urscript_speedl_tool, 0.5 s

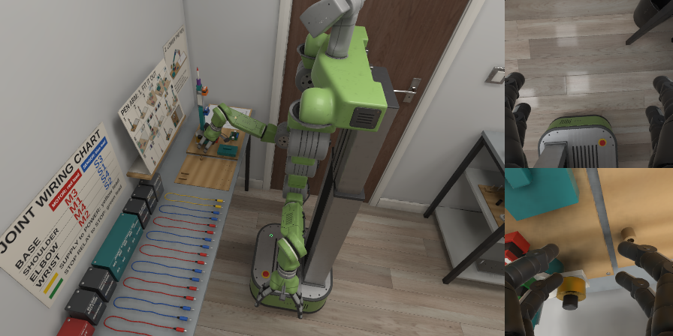R -199 1030 1188, -37 92 17, -42 0 -91, 59, tips 18 -38 146, 18 38 147, -18 38 146, -18 -38 147. L 132 1060 396, -8 94 -34, -97 0 24, 126, tips 18 74 147, 18 -74 147, -18 -74 147, -18 74 147. Base. Camera 1082, 3 71 71, 100 -4 0

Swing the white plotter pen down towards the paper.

speedl(in_tool([-0.032, 0.021, 0.021, 0.00, 0.00, 0.00]), a=5) # right
rq_move(134) # right
set_thumb([0.000, 0.000, 0.000]) # right
set_index([0.000, 0.000, 0.000]) # right
set_middle([0.000, 0.000, 0.000]) # right
set_ring([0.000, 0.000, 0.000]) # right
speedl(in_tool([0.000, -0.001, 0.000, 0.00, 0.00, 0.00]), a=5) # left
rq_move(0) # left
set_thumb([0.000, 0.000, 0.000]) # left
set_index([0.000, 0.000, 0.000]) # left
set_middle([0.000, 0.000, 0.000]) # left
set_ring([0.000, 0.000, 0.000]) # left
set_base([0.000, 0.000, 0.000])
